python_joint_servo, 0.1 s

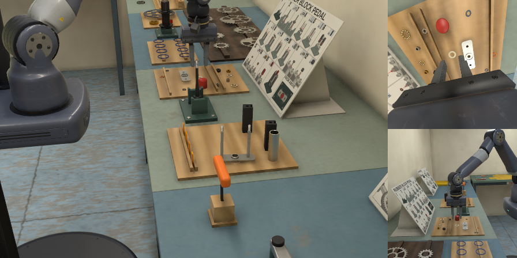R joints -28 50 73 0 56 117, 525 245 915, 0 0 -100, -100 -1 0, 32. Torso joints 540. Base. Camera 295 -1205 1456, 13 87 -47, 99 -15 -2
arm.servo_j([-0.485, 0.878, 1.281, 0.001, 0.982, 2.046])
arm.gripper.move(0.032)
torso.move(0.540)
base.move(0.000, 0.000, 0.000)

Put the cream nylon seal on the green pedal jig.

arm.servo_j([-0.485, 0.879, 1.283, 0.001, 0.976, 2.049])
